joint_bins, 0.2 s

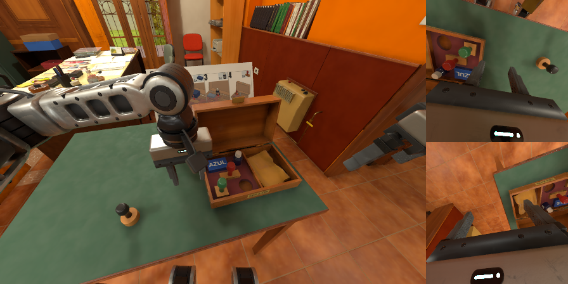R joints 101 90 -76 133 -79 98 -146, 314 -330 201, 20 4 -98, -18 98 1, 110. L joints 85 29 -77 122 95 -100 108, 315 64 131, -6 -2 -100, -26 96 -1, 52. Torso joints 327. Base. Camera 123 1 425, 73 1 -68, 2 -100 0

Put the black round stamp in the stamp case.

128 128 128 128 128 128 128 255 124 151 133 142 133 128 119 121 128 128 128 128
